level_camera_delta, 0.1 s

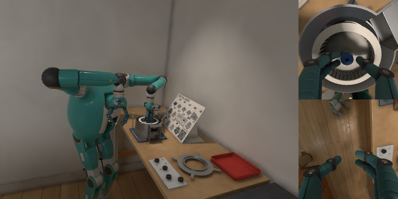R -141 389 938, 0 100 0, 97 0 26, 31, tips 0 -24 145, 12 24 146, -12 23 146. L 33 499 1285, -1 100 0, -32 -1 -95, 35, tips 0 26 145, 12 -26 147, -12 -26 147. Base. Camera 615, 2 25 97, 100 -8 0

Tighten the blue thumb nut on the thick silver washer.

R500500500500500500501t500500500i500500500m500500500 L501500500501442500501t500500500i500500500m500500500 B500500500
